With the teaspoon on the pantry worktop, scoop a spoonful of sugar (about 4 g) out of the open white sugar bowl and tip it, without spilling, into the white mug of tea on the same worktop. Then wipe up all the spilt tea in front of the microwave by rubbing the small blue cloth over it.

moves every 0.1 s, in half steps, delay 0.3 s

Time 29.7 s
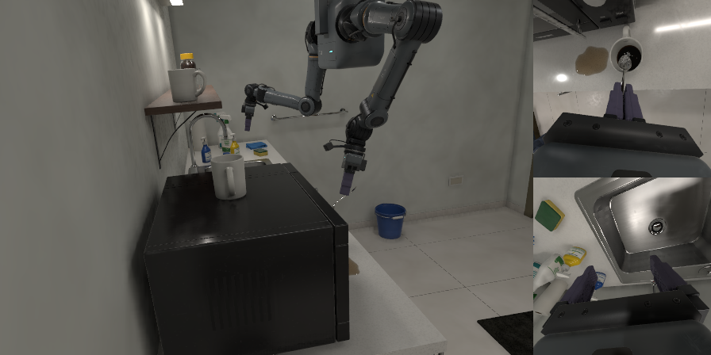C518 R464591781477596517502518402094e549559721 L552611536475594476513528595007e595486506

L489496501486520478500
L489496501486520478500
L488496498488520479500
L490496499491518482500
L492498499494514487500
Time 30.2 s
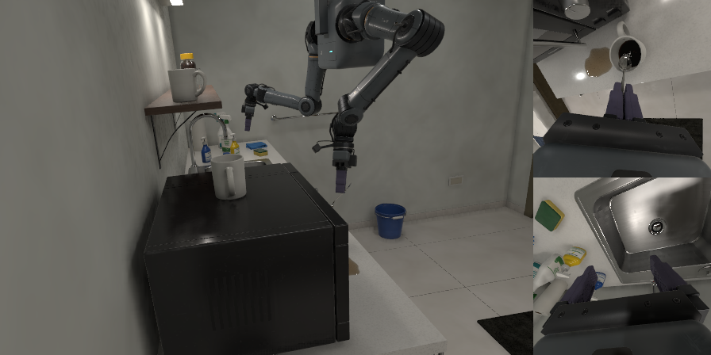C518 R464591781477596517502518402094e549559721 L548609536490594466540535585007e598496509

hold
L500500500499500497500
L504494499502494501500
L506488500507488504500
L508480501511480510500
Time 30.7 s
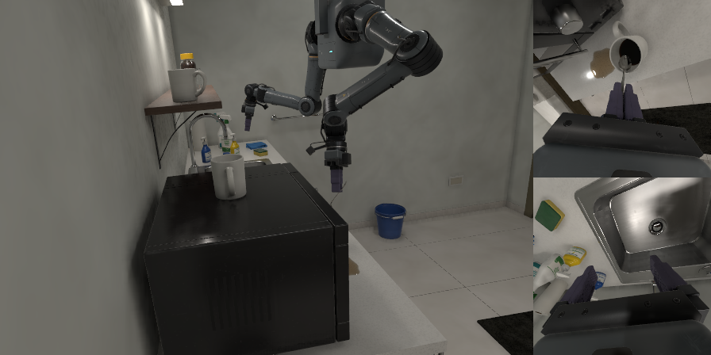C518 R464591781477596517502518402094e549559721 L547609535494593463549535580007e599506512

L507476504514474513500
L488480511516472514500
L462490519518474517500
L435500529516476520500
L414506534514478522500
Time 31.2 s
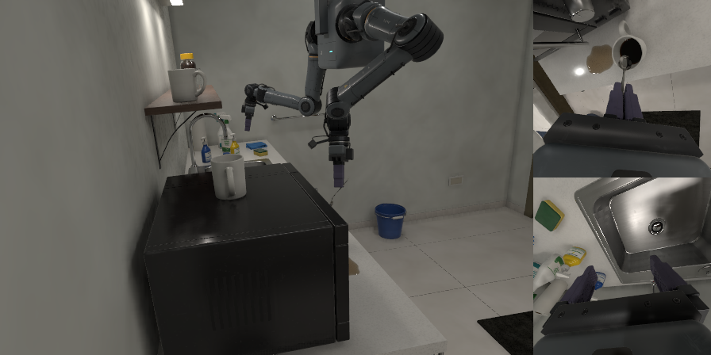C518 R464591781477596517502518402094e549559721 L546604537491596473526528592007e597494508

L402510539514480522500
L399512538512482521500
L397514537512484521500e494592542
L399518538512486521500e487584544
L399518538512488521500
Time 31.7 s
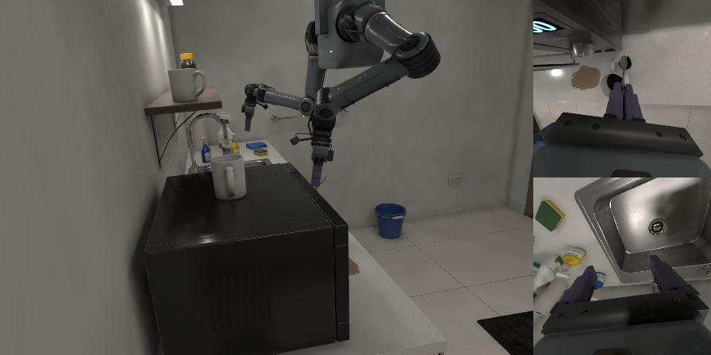C518 R464591781477596517502518402094e549559721 L524606545478596482504519598007e598512515

L397516537512488521500
L397518535512488521500
L404518533513488519500
L425514528509490516500
L447508518506494513500
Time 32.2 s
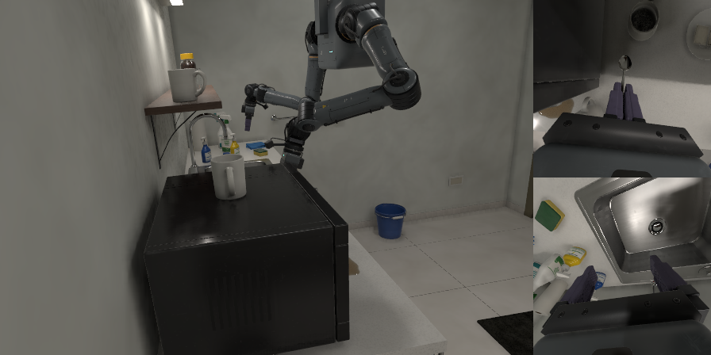C518 R464591781477596517502518402094e549559721 L496611556462592489489507599007e591532526

L474504508504498508500
hold
hold
hold
L492500499503500492500
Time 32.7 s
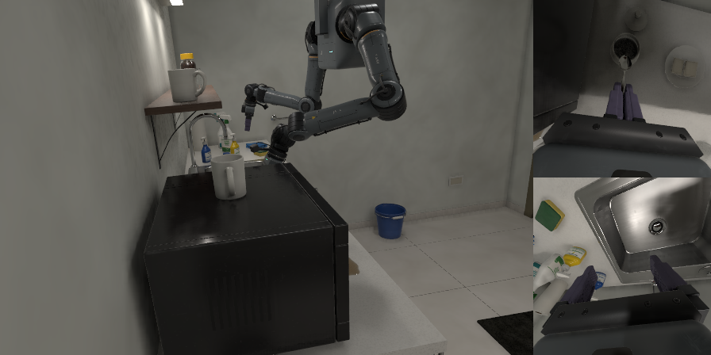C518 R464591781477596517502518402094e549559721 L483613560454588493484500599007e586537531

L484500499503500484500e463524528
L474500495504500476500e435534541
L468502494505500468500
L462500494504500463500
L459502497504500463500
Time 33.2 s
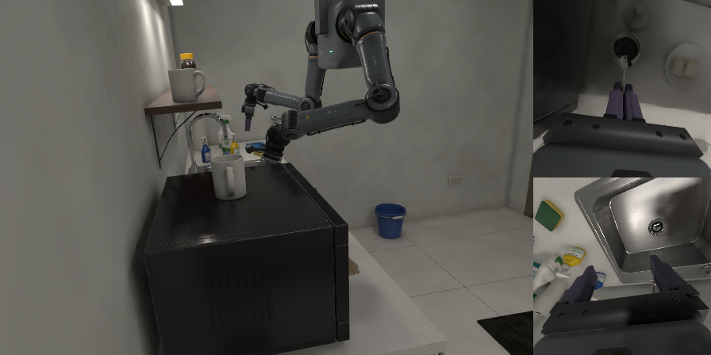C518 R464591781477596517502518402094e549559721 L480613560464593495484499599007e578541536

L459506497506500464500
L461510497506500464500e366454527
L464518494505500468500e378442524
L470528490503500472500
L484540497503500478500
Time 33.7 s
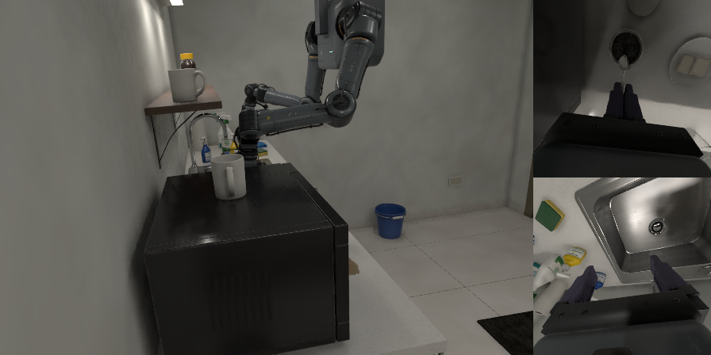C518 R464591781477596518502518402094e549559721 L470615559496600500484499599007e544539547

L494544498501500485500
L503540497
L503532499
L503526499499498504500
L498520499499498510500
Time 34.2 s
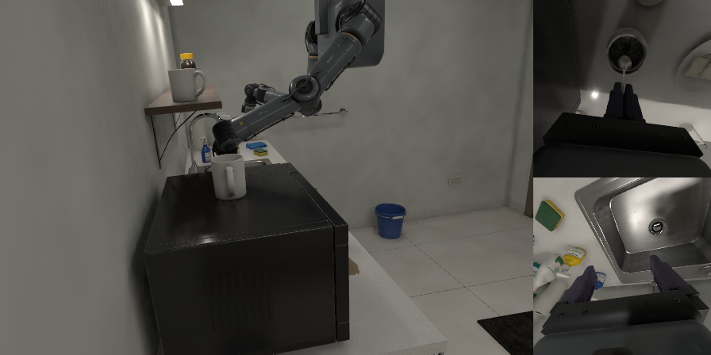C518 R464591781477596517502518402094e549559721 L465626557514599502484500599007e525530556

L498514499498500518500
L498510499497500522500
L501510498497500522500
L496510499497500522500
L496510499496500524500
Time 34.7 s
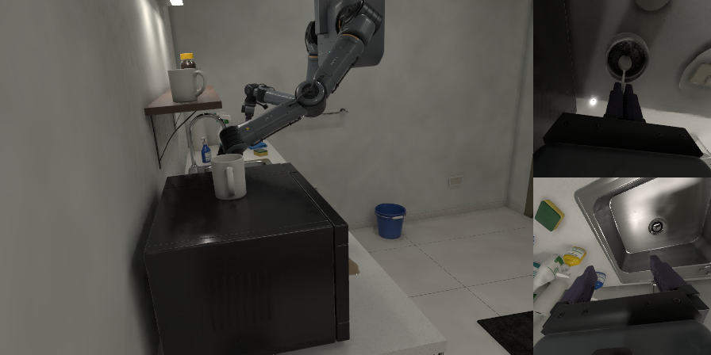C518 R464591781477596517502518402094e549559721 L465630557502600500483500599007e534536552

L496510501496500524500
L496508501496500524500
L494504498496500524500
L499502497498500525500
L504500499496500524500
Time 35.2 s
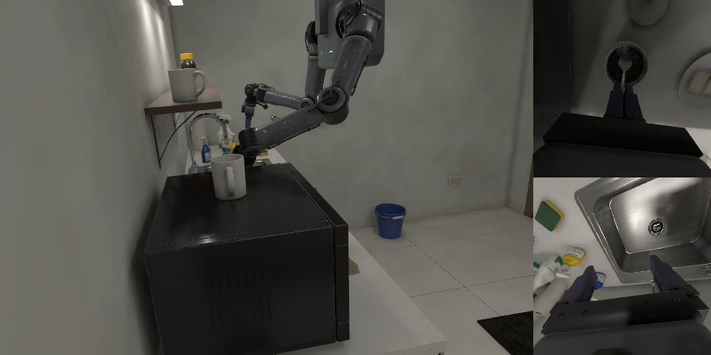C518 R464591781477596517502518402094e549559721 L464632557481598497483500599007e549540545

L506498502496500524500
L506498502496500524500
L506498500496502524500
L508500501497500522500e542502487
L510500501497500522500
